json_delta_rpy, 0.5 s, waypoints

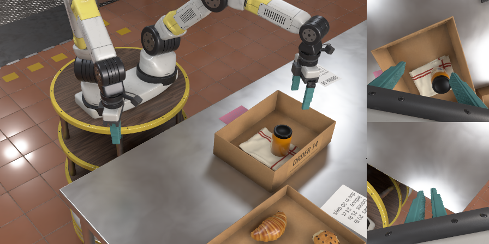R 420 -299 163, 0 0 -100, 71 -71 0, 14. L 688 284 201, 0 0 -100, 86 -51 0, 96. Camera 1465 -942 1281, -57 50 -65, 65 76 1

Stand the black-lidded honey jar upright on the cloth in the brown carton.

{"done": true}
